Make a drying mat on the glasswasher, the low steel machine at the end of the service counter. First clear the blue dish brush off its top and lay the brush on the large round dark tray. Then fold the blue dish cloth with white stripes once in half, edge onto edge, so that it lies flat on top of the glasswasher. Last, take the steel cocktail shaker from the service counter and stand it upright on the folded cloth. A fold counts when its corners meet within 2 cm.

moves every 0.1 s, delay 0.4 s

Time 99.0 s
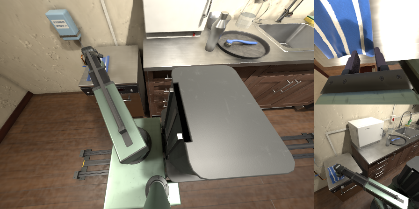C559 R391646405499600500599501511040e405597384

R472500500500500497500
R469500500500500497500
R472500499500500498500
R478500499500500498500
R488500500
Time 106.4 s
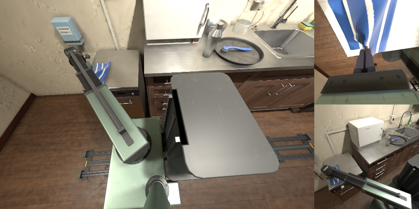C559 R368646402505600500599495511002e382597383

R500503500
R500509500e499510500
R500517500e499516500
R500522500e500521500
R500522500e499522500
R500517500e499517500
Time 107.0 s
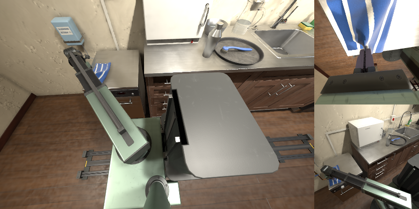C559 R368646402505600500599495511002e382597383

R500509500e499509500
hold
hold
hold
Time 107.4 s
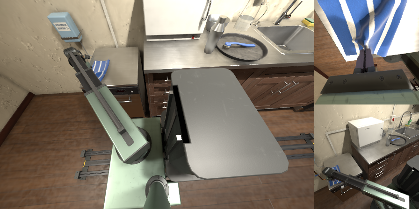C559 R368646402505600500599495511002e382597383

hold
R491500496500504503500
R483500492500507505500
R488500494500505504500
hold
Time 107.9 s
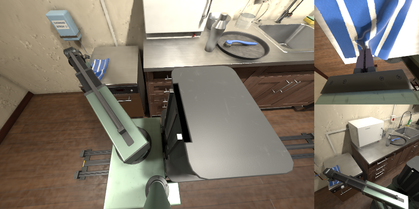C559 R368646402505600500599495511002e382597383

hold
hold
hold
R500501500
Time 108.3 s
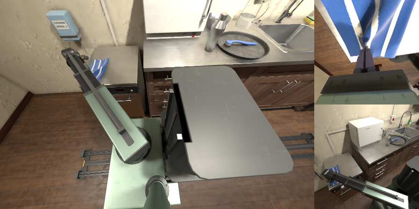C559 R363646400500600500600500504002e380597381

R500505500e499505500
R500511500e499511500
R500515500e499515501
R500514500e499514501
hold
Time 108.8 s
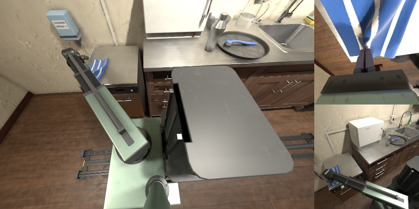C559 R363646400499600500600501504002e380597381

hold
hold
hold
R500501500
